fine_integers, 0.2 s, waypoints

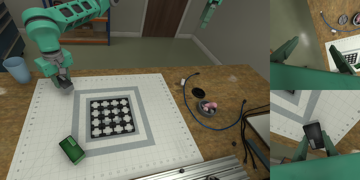R -24 -561 958, 1 0 -100, -32 -95 -1, 41. L 468 -93 1184, 0 0 -100, 0 -100 0, 104. Base. Camera 332 -870 1414, -10 66 -74, 94 31 14
-2382,-56054,95796,-30949,5073,-126,4063,46798,-9274,118434,31406,0,2,10400,0,0,0

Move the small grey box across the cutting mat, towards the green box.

-4631,-57781,93696,-30743,6428,-9,3597,46807,-9267,118432,31417,0,-1,10400,8,2,2
